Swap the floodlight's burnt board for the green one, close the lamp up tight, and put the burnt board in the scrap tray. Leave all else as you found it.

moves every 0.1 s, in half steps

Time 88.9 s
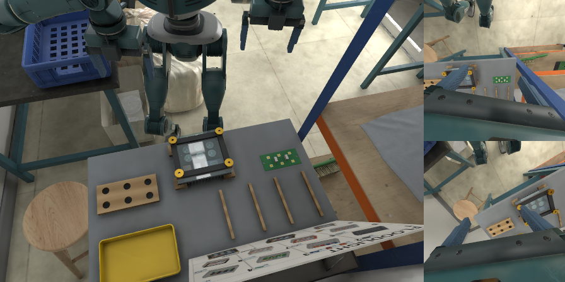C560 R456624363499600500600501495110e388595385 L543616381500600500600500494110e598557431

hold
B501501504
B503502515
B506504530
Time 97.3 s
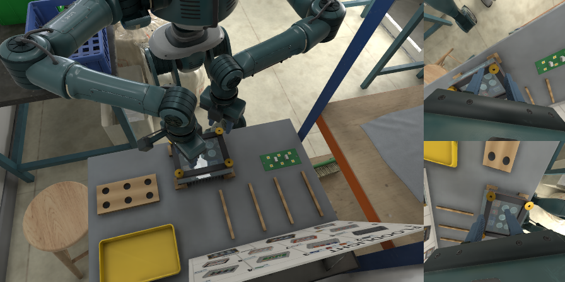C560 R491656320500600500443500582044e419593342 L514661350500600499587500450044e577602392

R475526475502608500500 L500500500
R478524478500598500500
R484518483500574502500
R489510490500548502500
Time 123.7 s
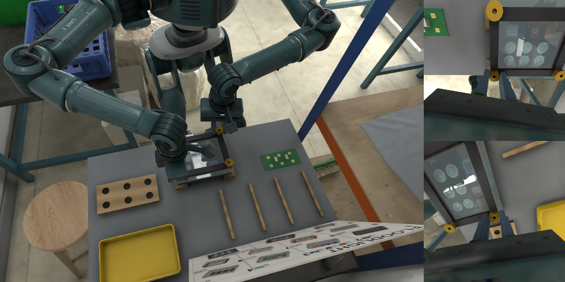C560 R486669316500600500528500404022e417600342 L514667350500600499400500490022e577609392

R500500500498382499500 L500500502502398501500
R500500500500384498500 L500500502500398502500
R500500500500386498500e502498500 L500500502500398502500
R500500500498384499500 L500500502502400501500
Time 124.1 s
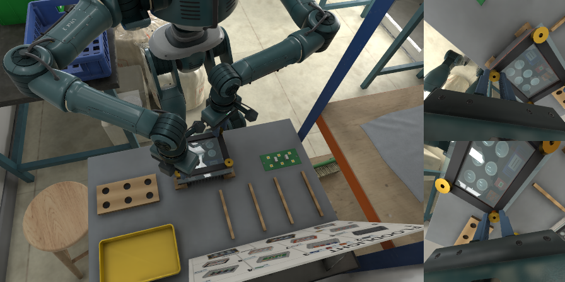C560 R486669316500600500592500461022e417599342 L514667350500600499436499423022e577610392

R500500500498384500500 L500500502502400500500
R500500500498384500500 L499500502502398500500
R500500500500392500500e502498500 L498500500500406500500
R500498500500434500500 L500496500500442500500
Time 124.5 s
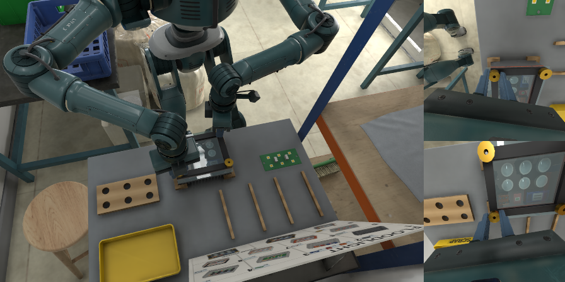C560 R486669316500600500590500544022e417600342 L514667351500600500505500400022e577612392

R500494500500476500500 L500494500
hold
L500498500500500500500
hold
hold
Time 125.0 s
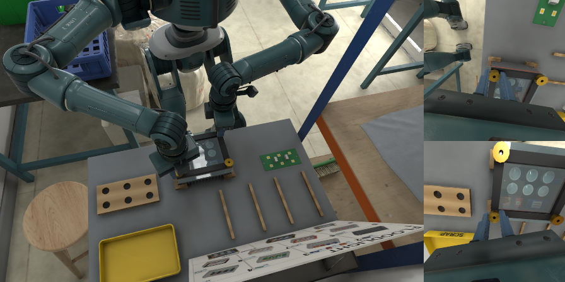C560 R486668316500600500585500553022e417599342 L514667351500600500514500401022e577612392

R500494500 L500494500
R499490502500502500500 L502490500500504500500
R492486508500516500500 L508486498500520500500
R481484517500536500500 L517484496500540500500
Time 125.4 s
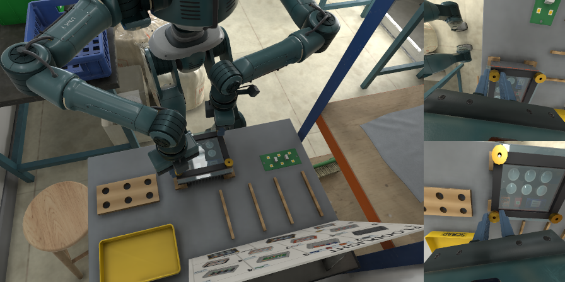C560 R486666316500600500587500549022e416599343 L515665350500600500508500400022e578611392

R464488529500566500500 L531488491500568500500
R452494540500588500500 L540496488500592500500
R447500546502600500500 L544500487500606500500
R445502546502606501500e443496536 L546502487498612500500
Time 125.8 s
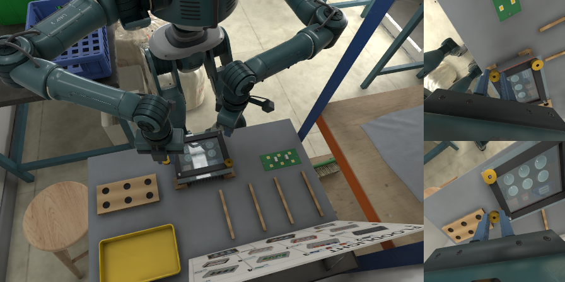C560 R476664324501600500599499490022e405599349 L523663348500600500447500415022e582609394

R451510543502608501500 L542506488498612500500
R461520536502606501500 L535514492500612498500
R475540523502606500500 L521528493500612498500
R488556509500606500500 L507540496498610500500
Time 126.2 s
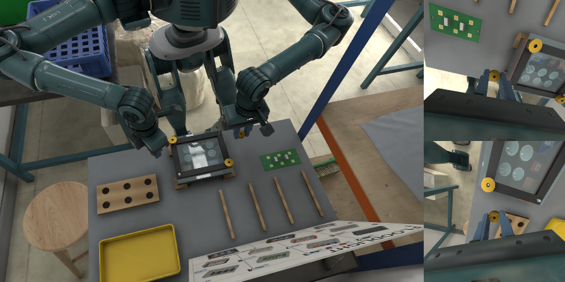C560 R468669332500600500561500421022e397601355 L530667346500600500401500484022e586609396

R495566503500602502500 L502548500498612500500
R500564500500590502500 L502548500500612500500
R500550498500562500500e507512494 L500546500500604500500
R500536498500536498500e503504497 L498544500500594500500
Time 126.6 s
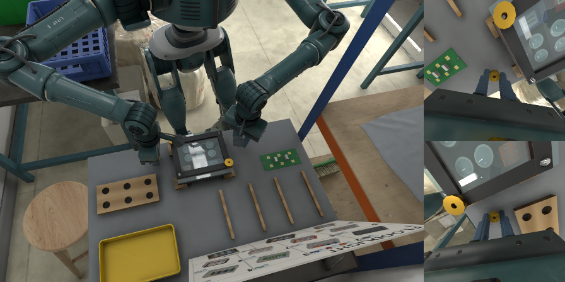C560 R467682332500600501501501400022e398605354 L531677346500600500421500562022e586613396

R500520500500516500500 L498538500498570500500
R500510502 L500530500498540500500
R500506500 L502520500500518500500
L502510500500506500500
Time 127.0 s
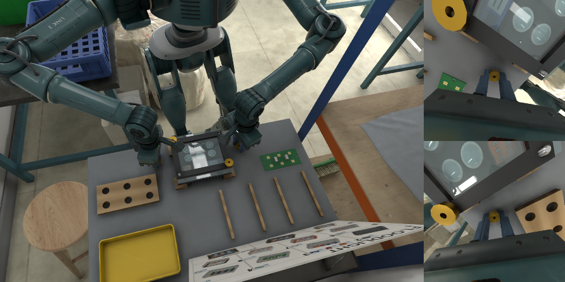C560 R467685332500600500494500400022e399605353 L530684346499600500448500586022e585616396

hold
hold
R500504500 L500504500
R500502500500500500518 L500502500502500500518
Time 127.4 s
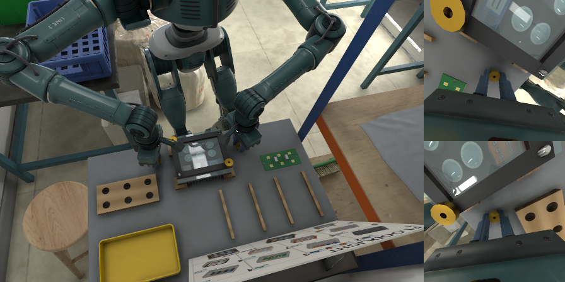C560 R467685332500600500494500400022e399605353 L530684346499600499449500586022e585616397

hold
hold
L500498500
R500496500
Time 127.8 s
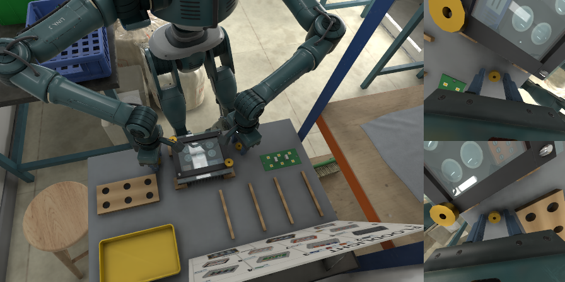C560 R467685333500600500494500400040e399605353 L531684346500600500449500586040e585616396

R500490500 L500492500
R500484500500504500500 L500484500500504500500
R500472500500524500500 L500466500500520500500
R500460500500548500504 L500452500500540500504
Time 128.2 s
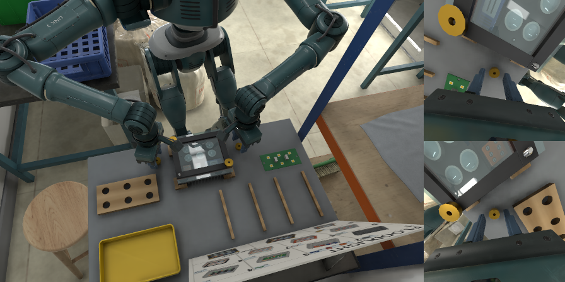C560 R467680332500600500481500402040e398604354 L531678346500600500459500591040e585614396

R500456502500576500500 L500444500498566500500
R500456500500600500500 L500438500498590500500
R500456500502610500500e495486505 L497440495500600500500e502478500
R500456500502610500500e497484503 L495450487500602498500e490470492
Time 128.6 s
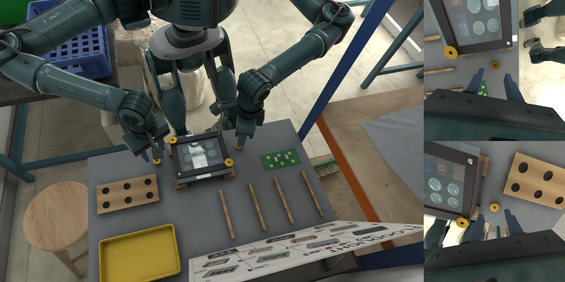C560 R467670332500600500419500441044e396602355 L530666345499600499525501597044e586607396

R503460503500610502500e500488500 L487466472500602498500
R508464506500612502500 L479478456500602500500
R517474512500614500500 L475488446500604500500
R525484519502612500500 L474494443500604500500
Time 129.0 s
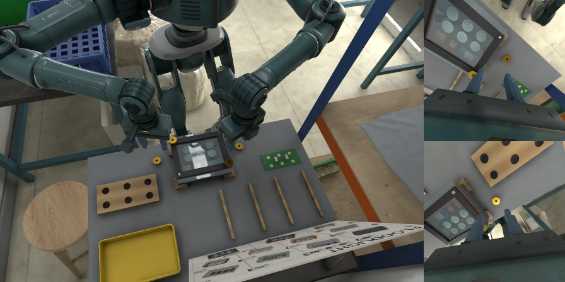C560 R470663334500600500402500522044e397600355 L526661335499600500586501551044e578603392

R530492524502612500500 L474494445500600500500
R535494525500612500500e526490481 L475496448498592499500
R535494525500608502500 L482496461498570499500
R532494523502600500500 L490498476498544500500
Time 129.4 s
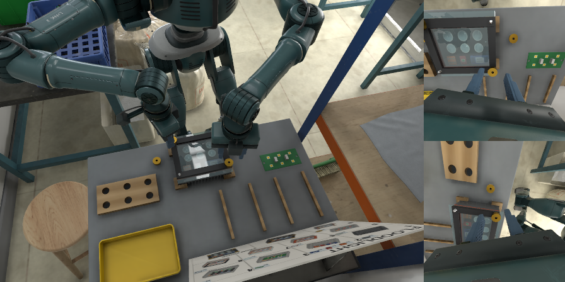C560 R477662340500600500450500586044e402599351 L521660325500600500600500494044e564603388

R523496517502576500500 L497498488498522500500
R515498511500550500500 L499500496
R508498506500524500500
R502500501
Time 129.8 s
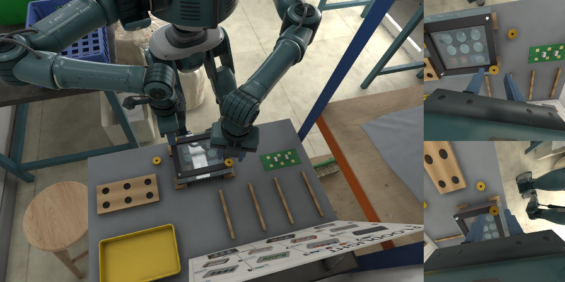C560 R480661342500600500479500598044e405599349 L521660324500600500599500488044e562603388

hold
R500500500500500500500
R500500500
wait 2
R500508500 L498510499
R500518500 L498520499
